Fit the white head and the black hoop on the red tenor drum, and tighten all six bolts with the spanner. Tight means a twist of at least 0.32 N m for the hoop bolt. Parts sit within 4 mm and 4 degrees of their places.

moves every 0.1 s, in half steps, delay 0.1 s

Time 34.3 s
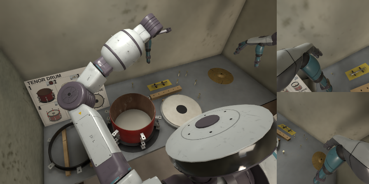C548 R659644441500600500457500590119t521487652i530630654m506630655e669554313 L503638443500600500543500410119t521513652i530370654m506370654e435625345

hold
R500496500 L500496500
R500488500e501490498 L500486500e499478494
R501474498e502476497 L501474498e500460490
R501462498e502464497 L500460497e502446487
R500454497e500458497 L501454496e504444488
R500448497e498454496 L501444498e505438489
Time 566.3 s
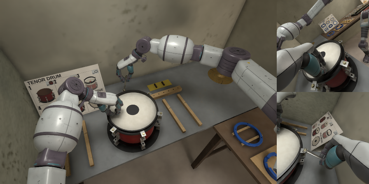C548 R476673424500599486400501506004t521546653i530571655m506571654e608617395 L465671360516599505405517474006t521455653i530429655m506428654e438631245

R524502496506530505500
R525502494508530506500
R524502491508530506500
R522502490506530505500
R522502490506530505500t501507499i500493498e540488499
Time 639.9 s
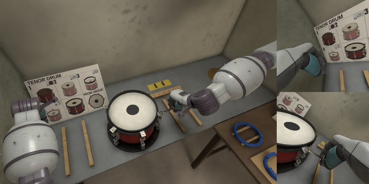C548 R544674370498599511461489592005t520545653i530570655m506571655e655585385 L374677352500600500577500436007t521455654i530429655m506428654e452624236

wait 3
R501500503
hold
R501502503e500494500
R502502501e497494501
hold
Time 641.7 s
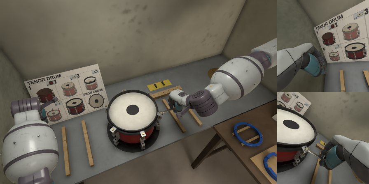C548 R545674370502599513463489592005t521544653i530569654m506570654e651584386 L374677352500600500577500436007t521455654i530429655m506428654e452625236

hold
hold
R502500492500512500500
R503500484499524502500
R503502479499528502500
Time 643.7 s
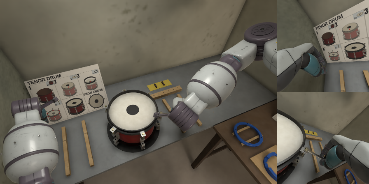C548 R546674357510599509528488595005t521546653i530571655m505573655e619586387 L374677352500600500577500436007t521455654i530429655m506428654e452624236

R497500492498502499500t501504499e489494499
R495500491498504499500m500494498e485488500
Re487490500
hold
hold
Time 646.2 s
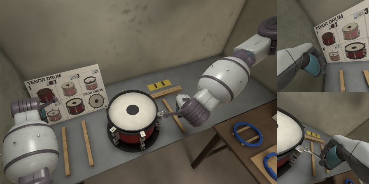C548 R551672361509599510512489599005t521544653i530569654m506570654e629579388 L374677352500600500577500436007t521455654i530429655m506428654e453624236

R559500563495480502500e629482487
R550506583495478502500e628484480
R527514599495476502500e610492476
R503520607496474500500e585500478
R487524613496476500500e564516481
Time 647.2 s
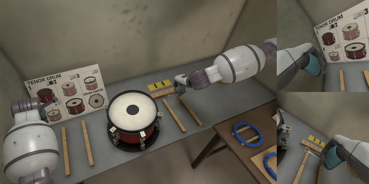C548 R557681407508600503475499597005t521544653i530569654m506570654e666579382 L374677352500600500577500436007t521455654i530429655m506428654e453624236

R459538602501488503500e451506515
R455538601499492502500e442510515
R452540599499494502500e432514514
R452542599501494503500e427518515
R453542595501492503500e426522512
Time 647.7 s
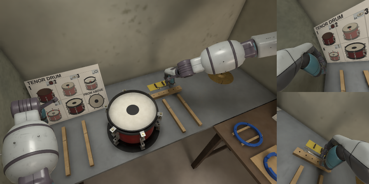C548 R547692433508600501466501594005t521544653i530569654m506570654e652581386 L374677352500600500577500436007t521455654i530429655m506428654e452624236

R458544591e425528509
R464546578501496503500t500507498i500496499m500498500e429530505
R472552560
R482556538
R487548523
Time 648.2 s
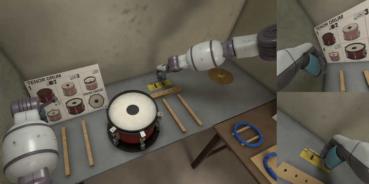C548 R538704455507600501462502592005t521544653i530569654m506570655e633588388 L374677352500600500577500436007t521455654i530429655m506428654e452624236

R492540512
R496532505
R499520502
R498508499
hold
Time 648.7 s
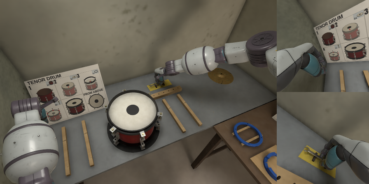C548 R536713458507600501462501592005t521544653i530569654m506570655e627595387 L374677352500600500577500436007t521455654i530429655m506428654e452624236

hold
R499506497503500499500
R498510499
R498512499
R500508500
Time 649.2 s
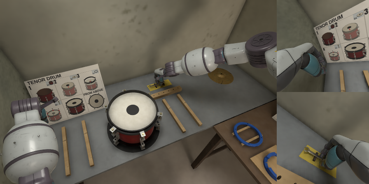C548 R536715458507600503462500592005t521544653i530569654m506570655e627595387 L374677352500600500577500436007t521455654i530429655m506428654e452624236

R500506500
R502504501t500505499i500497499m500498499
Rt500502500i500499500m500499500
Rt500499500i500501500m500501500
hold
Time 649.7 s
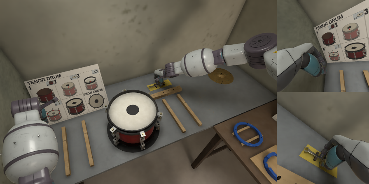C548 R536716458507600503462500592006t521544653i530569654m506570655e626596387 L374677352500600500577500436007t521455654i530429655m506428654e452624236

Rt500499500i500501500m500501500
Rt500499500i500501500m500502500
Rt500497500i500504500m500503500
Rt500495500i500507500m500506500
hold
hold
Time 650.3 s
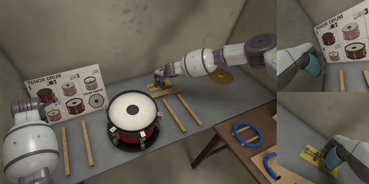C548 R536716458507600503462500592013t521540653i530574654m506574655e626596387 L374677352500600500577500436007t521455654i530429655m506428654e452624236

hold
Rt501500500
Rt500501500i499500501
hold
Rt500501500
R500496500t500499500i500502500m500502499e497492501 Lt500501499i500498500m500499500
R500474500t500497500i500505500m500503500e507478503 Lt500505499i500495500m500495500
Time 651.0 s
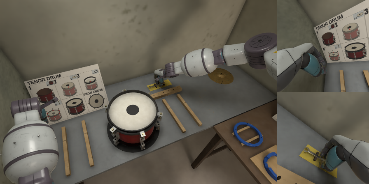C548 R536716458507600503462500592018t521538653i529577655m506577655e626596387 L374677352500600500577500436007t521455654i530429655m506428654e452624236

R503448499t500499500i500502500m500501500e522466506 Lt500508500i500492500m500492500
R517434492502500501500t500497500i500503500m500503500e545460503 Lt500511500i500490500m500489500
R535432486501500503500t500494500i500505500m500506500e564460501 Lt500512500i500489500m500489500
R563434479502500505500t500491500i500509500m500509500e595460496 Lt500510500i500490500m500491500
R584440471502500505500t500489500i500511500m500511500e618466489 Li500494500
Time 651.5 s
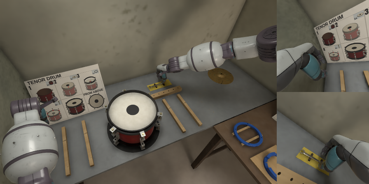C548 R540701456505600505462498592029t521533653i529583655m506583655e635588388 L374676352500600500577500436032t521468653i530416654m506416654e452624236

R595444467501500507500t500491500i500509500m500509500e629472478
R595440467501500507500e628476471
R589440469501500507500e622480464
R583452468502500505500e611488461
R566460476500500504500e589492464
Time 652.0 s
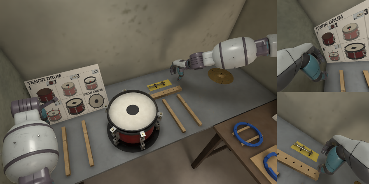C548 R564686448499600507462493592050t521523653i530593655m506593655e667581382 L374677352500600500577500436040t521472653i530412654m506412654e452624236

R548470483500500504500e564492472
R527488490e534498485
R508496497
hold
hold
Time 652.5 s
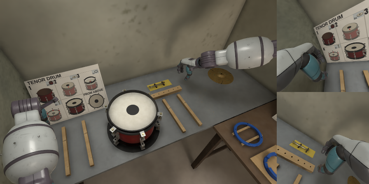C548 R572681445496600508462491592050t521523653i530593655m506594655e682580376 L374677352500600500577500436040t521472653i530412654m506412654e452625235

hold
R502500501
hold
R504500502 L502500501
R502500501
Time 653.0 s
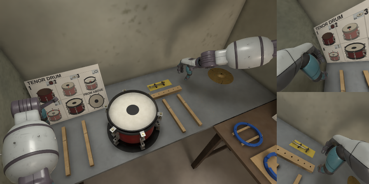C548 R572681445496600508462491592050t521523653i530593655m506594655e681580376 L374677352500600500577500436040t521472653i530412654m506412654e452625236

hold
hold
hold
hold
hold
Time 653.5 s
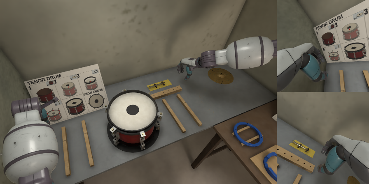C548 R573681445496600508462491592050t521523653i530593655m506594655e682580376 L374677352500600500577500436040t521472653i530412654m506412654e452625236

hold
hold
hold
hold
hold
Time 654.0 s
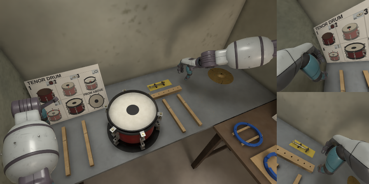C548 R573681445496600508462491592050t521523653i530593655m506594655e682580376 L374677352500600500577500436040t521472653i530412654m506412654e452625236

done
